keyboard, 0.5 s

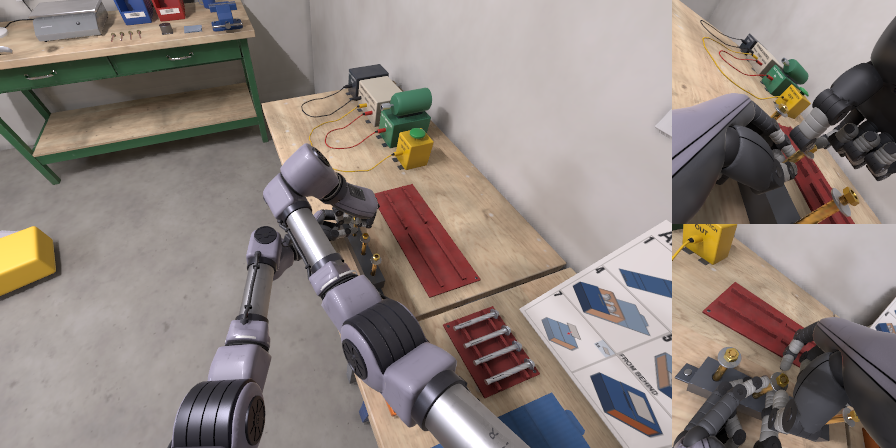R 48 558 451, 0 100 0, 98 0 21, 13, tips 15 27 109, 23 66 110, 5 44 70, -11 41 62, -27 37 57. L 41 586 455, 99 16 2, 2 0 -100, 5, tips 15 -37 124, 21 -57 125, 5 -57 125, -12 -43 56, -28 -41 51. Base. Head -16 52. Camera 1457, 0 78 62, 100 0 0

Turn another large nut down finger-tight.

R> d2 w1 k1 q53 x1 middle 0 0 1 ring 0 -1 1 little 0 0 1 L> x5
